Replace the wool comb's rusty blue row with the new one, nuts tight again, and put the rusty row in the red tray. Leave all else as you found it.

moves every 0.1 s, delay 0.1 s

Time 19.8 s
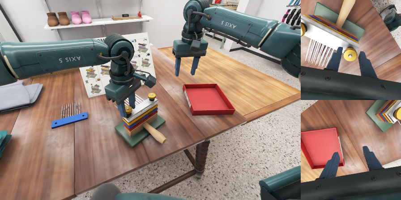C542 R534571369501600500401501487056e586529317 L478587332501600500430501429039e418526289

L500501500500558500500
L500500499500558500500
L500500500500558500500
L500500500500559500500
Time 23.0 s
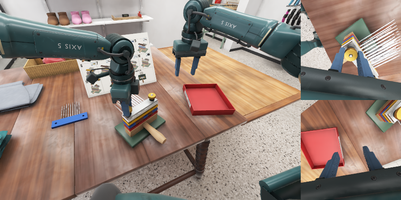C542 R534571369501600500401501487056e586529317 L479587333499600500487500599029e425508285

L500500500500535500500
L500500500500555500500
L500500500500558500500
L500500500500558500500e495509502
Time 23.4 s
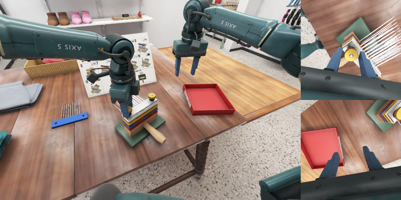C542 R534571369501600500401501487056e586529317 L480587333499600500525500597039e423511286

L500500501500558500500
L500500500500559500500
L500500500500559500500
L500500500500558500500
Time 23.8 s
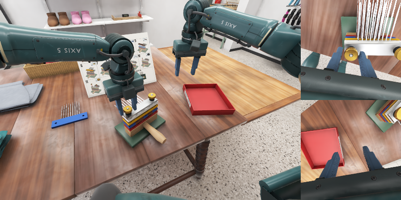C542 R534571369501600500401501487056e586529317 L480587332500600500595500531039e420517287

L500500500500558500500
L500500500500558500500
L500500500500558500500
L500500500500558500500e498505501
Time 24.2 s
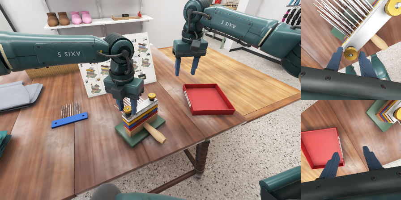C542 R534571369501600500401501487056e586529317 L480587331500600501590500456039e419520288

L500500500500558500500
L501500500500559500500
L500501500500558500500
L500500500500558500500
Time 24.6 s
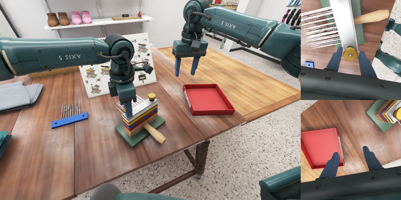C542 R534571369501600500401501487056e586529317 L479587331500600500522500402039e419523289

L500500500500558500500
L500500500500559500500
L500501500500559500500
L500500500500558500500e499503500
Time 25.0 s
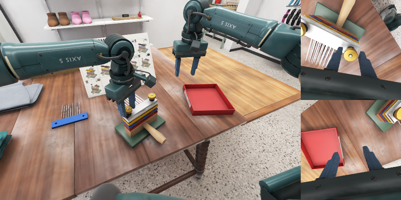C542 R534571369501600500401501487056e586529317 L478587332501600500429500429039e418528289

L500500500500557500500
L500500500500558500500
L500500500500559500500
L500500500500558500500
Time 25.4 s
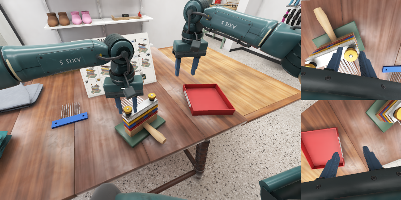C542 R534571369501600500401501487056e586529317 L478587332501600500400501498039e417529289

L500500500500554500500
L500500500500534500500
L500500500500512500500
hold
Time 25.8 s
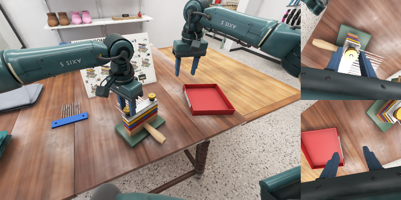C542 R534571369501600500401501487056e586529317 L479587333500600499425501567039e417531289

hold
L500500500500475500461
L501500500500450500500e502493500
L501500500500442500500
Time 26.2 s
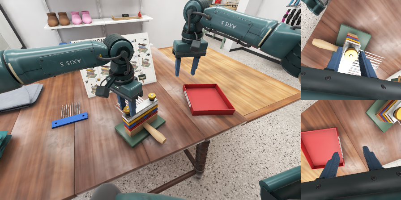C542 R534571369501600500401501487056e586529317 L478587333500600499411501546033e417529289

L501500500500442500500
L501500500500443500500
L501500500500442500500
L500500500500441500500
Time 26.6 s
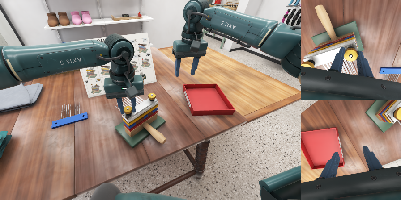C542 R534571369501600500401501487056e586529317 L478587332500600500404500470029e418528289

L500500499500441500500e501493499
L500500499500442500500
L500500499500442500500
L500499499500441500500
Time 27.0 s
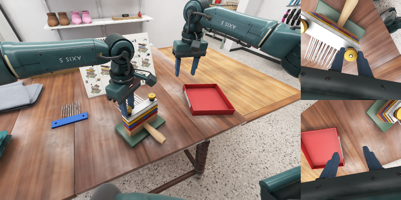C542 R534571369501600500401501487056e586529317 L479587331500600500474501403029e418525289

L500499499500442500500e501491498
L500499499500442500500
L500500499500443500500
L500500499500443500500
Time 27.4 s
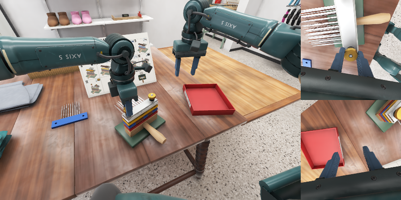C542 R534571369501600500401501487056e586529317 L480587331500600501558501419029e419522288

L500500499500442500500
L500500499500442500500e502489497
L500499499500442500500
L500499498500442500500
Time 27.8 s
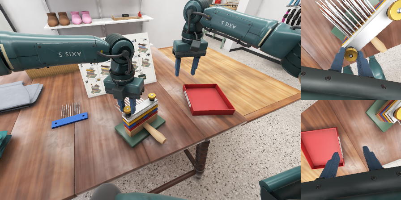C542 R534571369501600500401501487056e586529317 L480587332500600501600500495029e420517287

L500499498500442500500
L500499498500442500500
L501499499500441500500
L501499499500442500500e507487497
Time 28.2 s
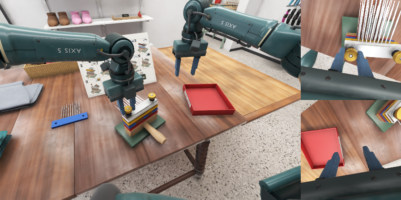C542 R534571369501600500401501487056e586529317 L480587333499600500568500574029e422513286

L501500499500442500500
L501499499500442500500
L501499499500451500514
L501499499500491500510
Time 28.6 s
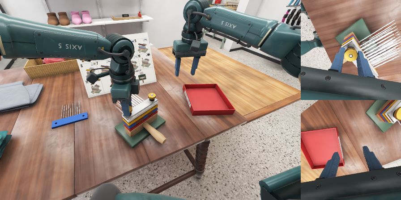C542 R534571369501600500401501487056e586529317 L480587333499600500496500600029e424509285

L501499499500535500500
L499500500500555500500
R500500500500501500500 L499501500500558500500
R500500500500504500500 L500501500500558500500
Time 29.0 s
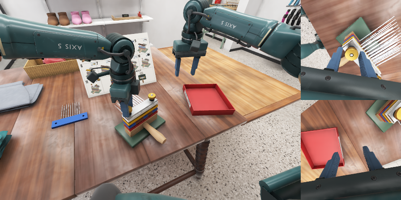C542 R534571369501600500401501488056e586529317 L480587333499600500536500593039e422513286

R500500501500509500500 L500500501500558500500
R500500501500518500500 L500500501500558500500e497508502
R500500500500526500500 L500500500500558500500
R500499500501529500500 L500500500500558500500
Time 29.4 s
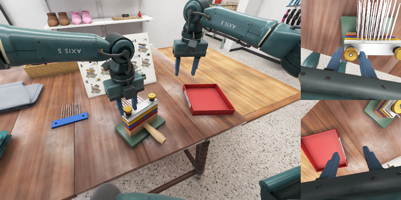C542 R534571369501600500400501508056e586529317 L481587332499600500595501532039e421517287

R500500500501530500500e501496499 L500500500500558500500
R500501500500531501500 L500500500500558500500
R501500500500531501500 L500500500500559500500
R500500500500531500500 L500500500500558500500
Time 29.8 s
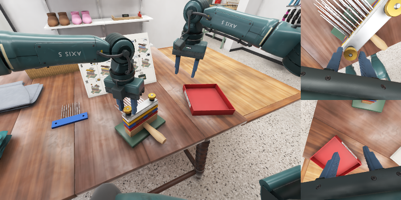C542 R534571369500600500415500552056e586528317 L480587331500600501584500446039e419521288

R500500500500531500500 L500501500500558499500
R500499501500531500500 L500501500500558500500
R500499501500531500500 L500500500500557500500e499503500
R500500500500531500500 L500500500500558500500
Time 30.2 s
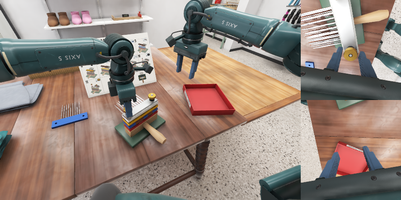C542 R534571369500600500444500583056e586528317 L479587331501600501522500402039e418524289

R500500500500531500500 L499499500500559500500
R500500500500531500500e500495499 L500500500500558500500
R501500500500531500500 L501500500500558500500
R500500500500530501500 L500500500500557500500
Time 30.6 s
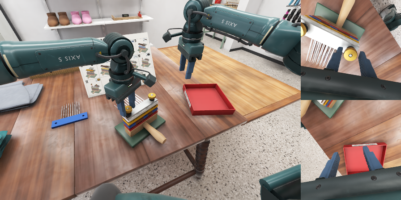C542 R533571370500600500488500599056e586527317 L478586331501600500438501422039e418526289

R500500500500531501500 L500500500500559500500
R500500500500532500500 L499500500500559500500
R500499500500531500500 L500500500500558500500
R500499500500531500500 L500500500500558500500
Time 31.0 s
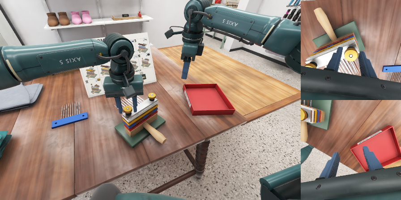C542 R533571370499600500535500594056e586527317 L478586333501600499400501499039e417529289

R500500500500531500500 L500500500500550500461
R500500499500531500500 L500500500500511500500e501496500
R500500500500531500500 L500500500500469500500
R500499500500531500500 L500500499500449501500
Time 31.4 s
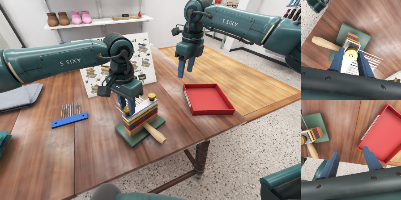C542 R533571370499600500574500567056e586526316 L478587333500600499416501554029e417530289

R500500500500531500500 L500500499500446500500
R500500500500531500500 L500500499500447500500
R500500500500531500500e500496499 L499500499500447500500
R500500500500531500500 L499500499500446500500
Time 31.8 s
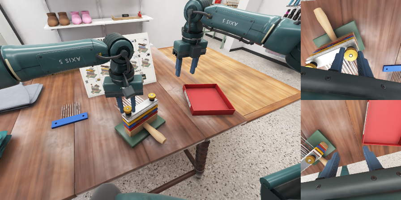C542 R534571371499600501598500519056e586525316 L478587332501600500405501469029e417527289

R500500499500531500500 L499500499499447500500
R499500500500531500500 L500500499499446500500
R499500500500531500500 L500500499500447500500
R500500500500531500500 L500500499500447500500
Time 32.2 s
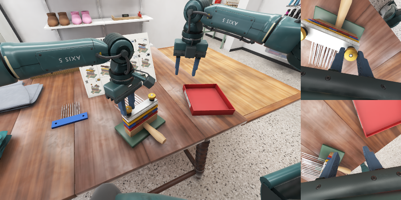C542 R534571371500600501597500478056e586525316 L478587331501600500449501414029e418526289

R501499500500531501500 L500500499500446500500e502492499
R500499500500531501500 L500500499500448500500
R500500499500531500500 L500500498500447500500
R500500499500531500500 L500500498500447500500
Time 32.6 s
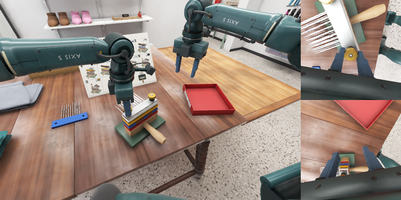C542 R534570371499600501576501435056e586525316 L479586331500600501527501404029e418523288

R500500500500531500500e499494499 L500500498499446500500
R500499500500531500500 L500500498499446500500e502491498
R499499499500531500500 L500500498500447500500
R500500499499530500500 L500498498500445500500
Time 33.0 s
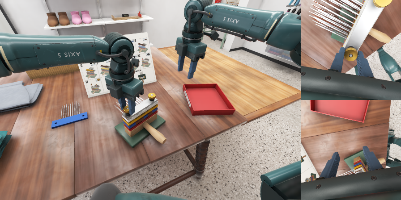C542 R534570371500600501538501408056e586523316 L480586331500600501589500454029e419520288

R500500500499527500500 L500497498499444500500
R500499500500521500500 L500496499499442500500
R500499499500513500500 L500496499500446500500e505487497
R500500499500506500500 L500497499500467500500e503489497
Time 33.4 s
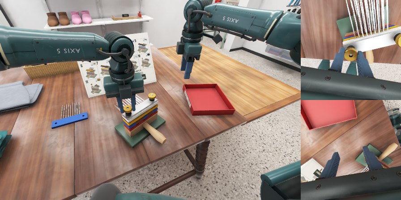C542 R535570370500600501497501400056e586522316 L480585332499600500589500546029e421515287

R500500500 L500498499500489500500
hold
R500500500500500500500
hold
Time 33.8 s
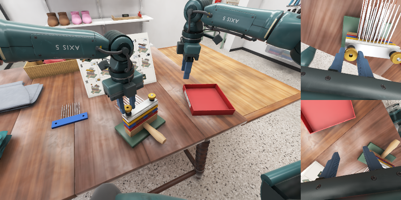C542 R535571370500600500493500400056e586522316 L480585333499600501578500563029e421514286

L500495499
L499490498
L495483490500504500500
L490481479499509500500
L484487468500513500500
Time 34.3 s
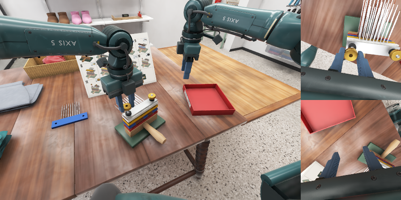C542 R535571370500600500493500400056e586522316 L479580329499600501580500559029e417510283

L480499458500516500500
R496500498 L480512458499517500500
R491500495 L482524463499515500500
R484500491 L487538474499510500500
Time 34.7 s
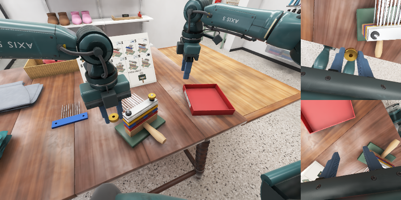C541 R533571370500600500493500400056e585522316 L471582312500600501592500539029e404510277

R478500487 L492548485500506500500
R475501485 L496552494
R473501485 L499552498
R472502486 L500550500e508524512
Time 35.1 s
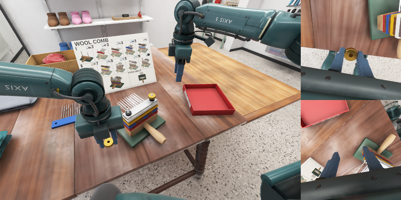C542 R524571364500600501493501400056e581521318 L468603306500600500595500532029e402520280

R473502486 L500544502500500500500e507521510
R473501484 L500533501e507518508
R472501484 L500521500
R472501486 L500512500
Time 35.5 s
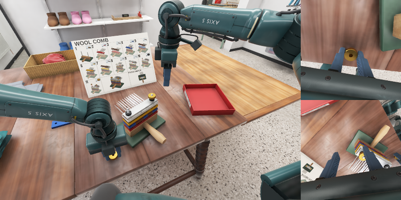C542 R511571357500600501493501400056e575520320 L468620306500600500595500532029e405528283

R474501488 L500507500500500500522
R481501491
R489500494
R495500497 L500500501
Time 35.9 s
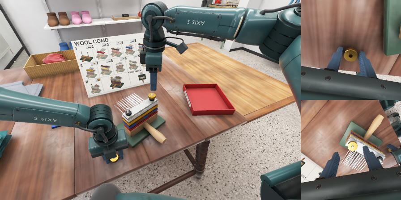C542 R502572353500600501493501400056e570520321 L468623306500600500595500532042e405529284

hold
hold
hold
R501506501500501500491
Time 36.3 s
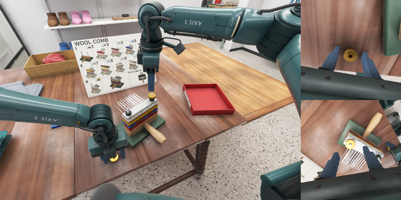C542 R501572352500600500493500400056e569520321 L468623307500600500595500532051e405529284

R502513501500502500500
R501522501500502500500
R500527502500502500500
R499526501
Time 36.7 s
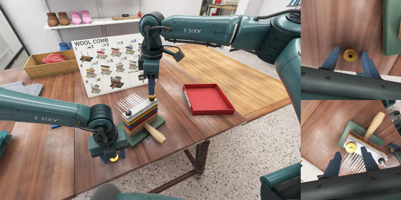C542 R501580353500600500490500400047e569524322 L468623307500600500595500532051e405529284

R499520500
R500513500
R501507501500500500460
R501503500500500500460
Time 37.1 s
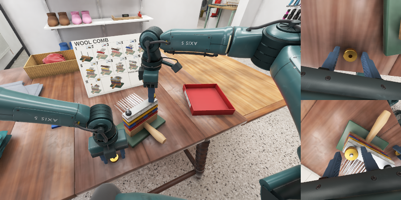C542 R501587353500600500490500401047e569526323 L468623307500600500595500532051e405529284

R500501500500500500460
R500500500500500500462
R500500502
hold
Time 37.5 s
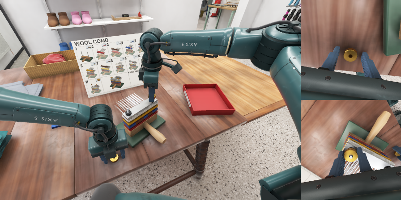C541 R501587353501600500490500400028e569527323 L468623307500600500595500532051e405529284

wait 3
R500500502501476500500 L500494500
R500500502501451501500 L500486499
R500500502501441501500e501501500 L499475499
R500500502501442500500 L499466500
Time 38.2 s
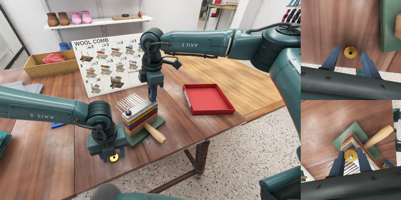C541 R501587353500600500536500407029e569528323 L468618306500600500595500532051e405527283

R501500502501442500500 L499461500
R501500502501440500500 L498459500
R501500502501441500500 L499459500501503500500
R501500502501442500500 L499458500502507501500
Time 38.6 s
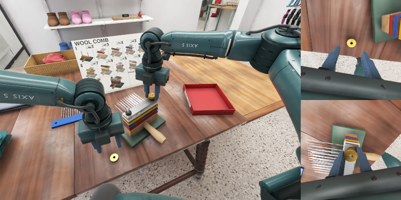C541 R500587353499600500598500480028e570529323 L467598306500600501595500530051e401516278

R500499502501442500500 L498460498504515501500e495477486
R500499502501441500500 L496464497507523501500
R500499502501441500500 L494472496509529501500
R501499502501441501500e501499500 L493479496510533500500
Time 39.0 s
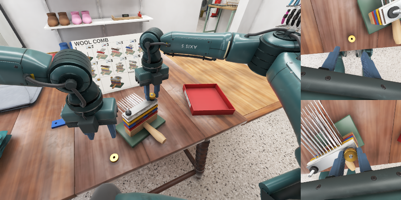C541 R500587353500600500584500555028e569531323 L466584305500599510600500504051e398509273

R501499502500442501500 L495485496510535498500
R501499502500441500500 L496489495510535497500
R501499502500441500500 L496491495509534496500
R501499501500442500500 L496493495508531495506
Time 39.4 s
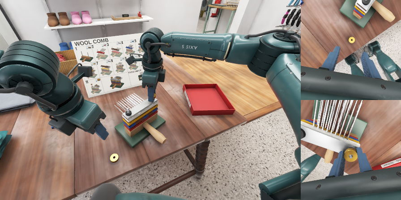C541 R500587352500600499510501600028e570531323 L463577302512597523588500453051e388510264

R501500501500442500500 L497495496505523495500
R501500502500442500500 L499496498503515497500
R501499502500441500500 L500498499502507499500
R501499502500441500500e500500500 L500500500
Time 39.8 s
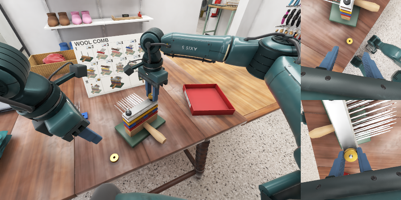C541 R500587351500600499429501571028e570533323 L462575301525594524569500428057e380516257

R501499502500442500500
R501499502501442500500 L500500500499500500500
R501499502501442500500
R501499502500442500500
